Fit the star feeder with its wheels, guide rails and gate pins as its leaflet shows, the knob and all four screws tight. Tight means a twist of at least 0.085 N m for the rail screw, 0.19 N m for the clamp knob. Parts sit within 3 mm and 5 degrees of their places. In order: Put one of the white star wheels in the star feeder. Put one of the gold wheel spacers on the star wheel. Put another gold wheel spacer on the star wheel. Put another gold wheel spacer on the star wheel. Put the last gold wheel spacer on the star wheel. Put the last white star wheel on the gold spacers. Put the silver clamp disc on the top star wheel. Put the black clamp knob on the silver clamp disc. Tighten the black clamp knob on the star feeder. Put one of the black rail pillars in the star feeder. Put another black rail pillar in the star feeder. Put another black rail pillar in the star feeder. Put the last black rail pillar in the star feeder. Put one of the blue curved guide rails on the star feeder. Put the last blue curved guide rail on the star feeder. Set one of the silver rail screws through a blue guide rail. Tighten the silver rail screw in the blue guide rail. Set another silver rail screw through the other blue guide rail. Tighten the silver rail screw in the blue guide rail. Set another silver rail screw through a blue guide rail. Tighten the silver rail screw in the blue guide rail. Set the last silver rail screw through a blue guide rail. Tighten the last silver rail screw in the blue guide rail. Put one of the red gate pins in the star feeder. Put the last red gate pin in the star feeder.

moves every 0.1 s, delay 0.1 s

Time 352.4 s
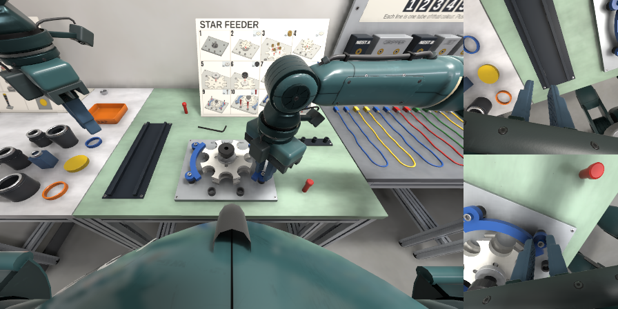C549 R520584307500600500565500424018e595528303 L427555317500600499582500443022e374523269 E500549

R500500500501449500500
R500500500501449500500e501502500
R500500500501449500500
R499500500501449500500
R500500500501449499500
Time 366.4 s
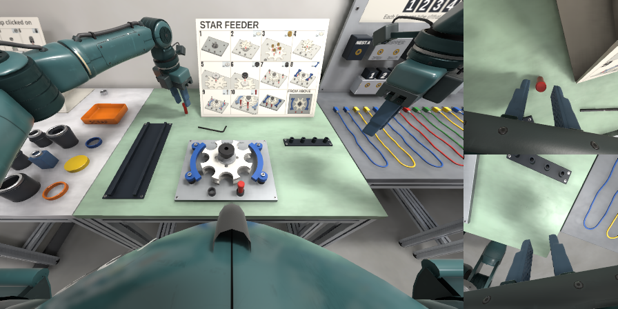C549 R573556315500600500583500555025e626527270 L456583384508599513586500450032e418530310 E500549

L500503500
hold
L500500500499500500476
hold
L500500500500500500500
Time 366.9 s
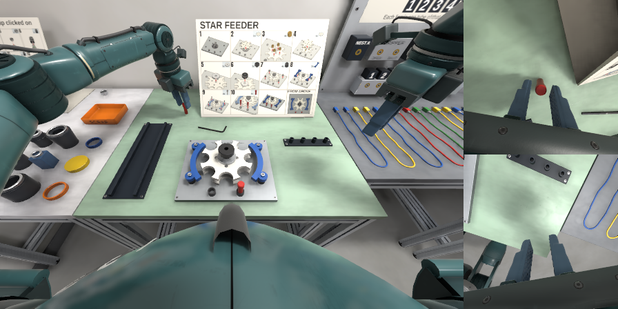C549 R573557315500600500583500555025e626528270 L457584384508599512586499450024e419532310 E500549

L500500500
hold
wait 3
L500490500
L500479498
L500468492500501500500
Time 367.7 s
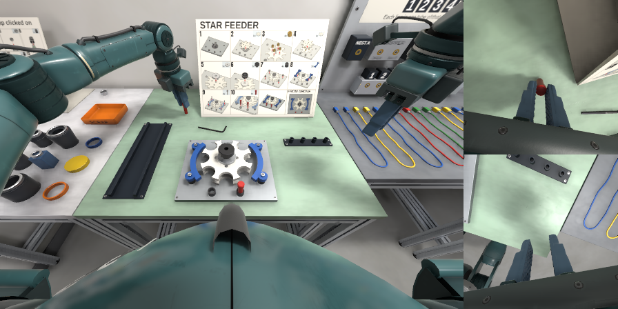C549 R573557315500600500583500555025e626528270 L457583384508599513586500450015e419531310 E500549

L501465484500503500500
L509476467499510500500
L517490452499518501500e471493486
L520498445499520501500e473494486
L522500443498520500500e478498488
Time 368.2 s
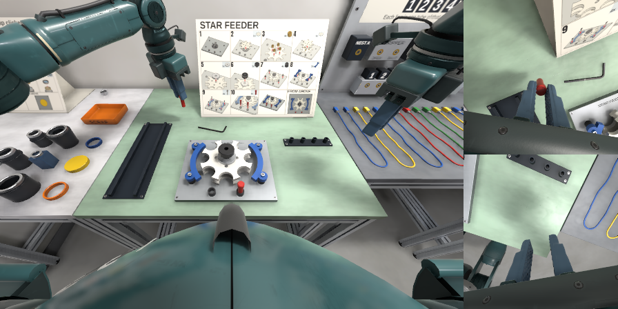C549 R573557315500600500583500555025e626528270 L460569371509599512578501437015e409525305 E500549

L522500443498521500500e483499490
L522500443498521500500e488497492
L522500443499520500500
L522500443499520500500
L522500443499521500500
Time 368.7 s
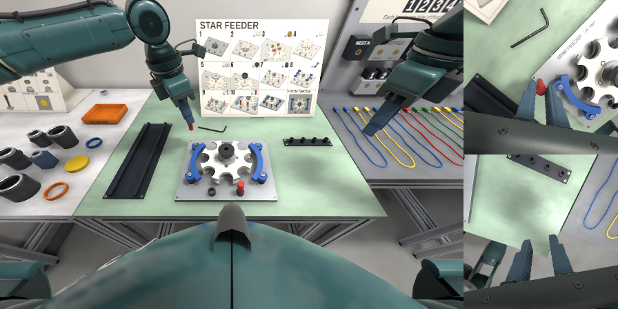C549 R573557315500600500583500555025e626528270 L472569340511599507549501413015e400523300 E500549

L521500444499521499500
L521501443499520499500e505496502
L521501446499519499500e508494504
L519505454499517499500
L515510466499513499500
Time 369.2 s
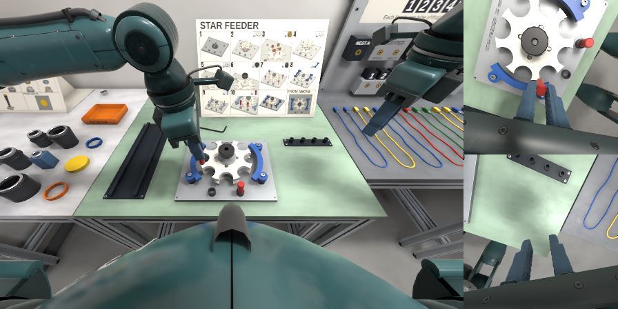C549 R573557315500600500583500555025e626528270 L483569309514599503512501401015e401522300 E500549

L510514480499507499500
L506514492
L502509498
hold
hold
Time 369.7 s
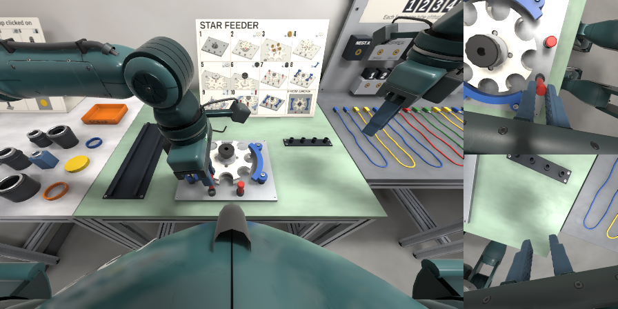C549 R573557315500600500583500555025e626528270 L488575299515599500500500400015e405524303 E500549

hold
L500502500
L500504500
L499505499
L499505499
L499505500
